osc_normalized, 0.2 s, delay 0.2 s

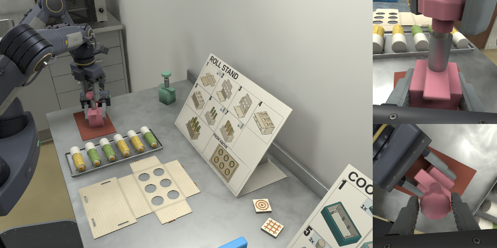R 388 128 1014, 0 1 -100, 72 -70 -1, 44. L 388 117 922, -1 -97 -26, -100 0 0, 51. Base. Camera 537 -944 1610, 15 80 -58, 98 -19 -1

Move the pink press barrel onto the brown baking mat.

[0.000, 0.000, 0.000, 0.000, 0.000, 0.000, 0.26, 0.000, 0.000, 0.000, 0.000, 0.000, 0.000, 0.26, 0.000, 0.000, 0.000]
